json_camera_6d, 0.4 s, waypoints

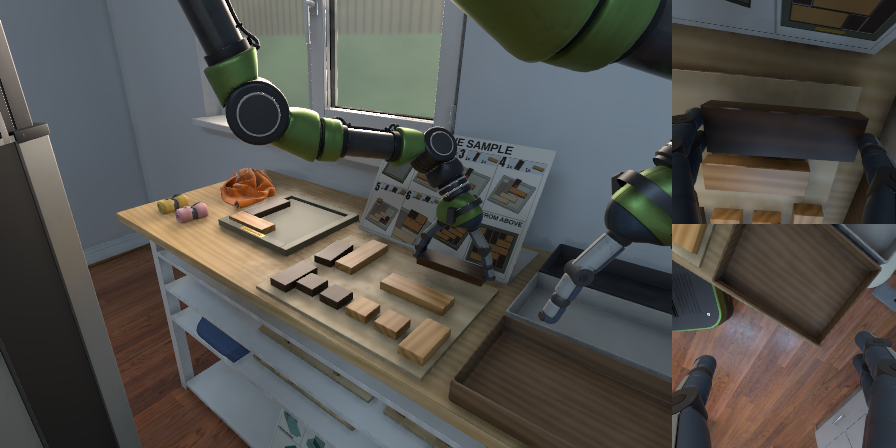R 299 91 420, 0 91 42, 100 2 -6, 126, tips 0 -75 146, 12 74 147, -12 74 147. L 244 79 848, 1 91 42, 76 26 -60, 126, tips 0 79 143, 12 -78 144, -12 -78 144. Base. Camera 1269, -1 -91 -42
{"right": {"position": [0.299, 0.091, 0.420], "rotation": [0.061, -0.416, 0.907, 0.998, 0.021, -0.057], "gripper": 0.126, "thumb": [0.000, -0.075, 0.146], "index": [0.012, 0.074, 0.147], "middle": [-0.012, 0.074, 0.147]}, "left": {"position": [0.244, 0.079, 0.848], "rotation": [0.653, -0.322, 0.685, 0.757, 0.264, -0.597], "gripper": 0.126, "thumb": [0.000, 0.079, 0.143], "index": [0.012, -0.078, 0.144], "middle": [-0.012, -0.078, 0.144]}, "base": [0.000, 0.000, 0.000]}

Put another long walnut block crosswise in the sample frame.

{"right": {"position": [0.299, 0.091, 0.420], "rotation": [0.061, -0.417, 0.907, 0.998, 0.020, -0.058], "gripper": 0.126, "thumb": [0.000, -0.075, 0.146], "index": [0.012, 0.074, 0.147], "middle": [-0.012, 0.074, 0.147]}, "left": {"position": [0.184, 0.054, 0.903], "rotation": [0.490, -0.367, 0.791, 0.872, 0.194, -0.450], "gripper": 0.125, "thumb": [0.000, 0.065, 0.148], "index": [0.012, -0.068, 0.148], "middle": [-0.012, -0.064, 0.149]}, "base": [0.000, 0.000, 0.000]}
